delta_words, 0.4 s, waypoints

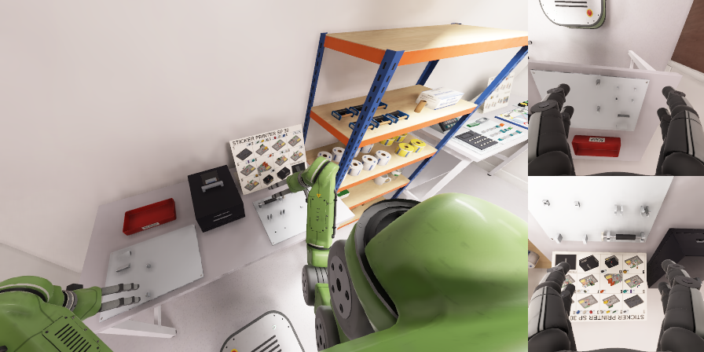R 101 563 484, -26 82 51, -89 0 -46, 126, tips 18 -74 147, 18 74 147, -18 74 147, -18 -74 147. L -453 627 78, -6 99 12, -89 0 -46, 126, tips 18 74 147, 18 -74 147, -18 -74 147, -18 74 147. Base. Head -27 46. Camera 778, 0 72 69, 100 0 0

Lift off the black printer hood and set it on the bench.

R right 1 L right 1 tipaway 0 B595483477
